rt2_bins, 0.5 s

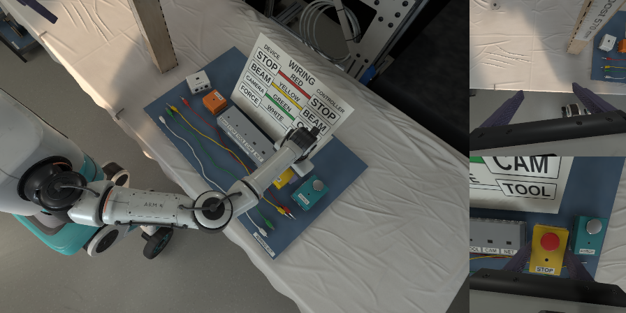R 486 -592 91, -1 0 -100, -31 -95 0, 75. L 409 335 365, 29 0 -96, 0 -100 0, 128. Base. Camera 153 -604 976, 30 20 -93, 56 -83 0

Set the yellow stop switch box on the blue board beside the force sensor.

0 143 120 120 127 127 139 126 128 128 128 128 128 128 0 128 128 128
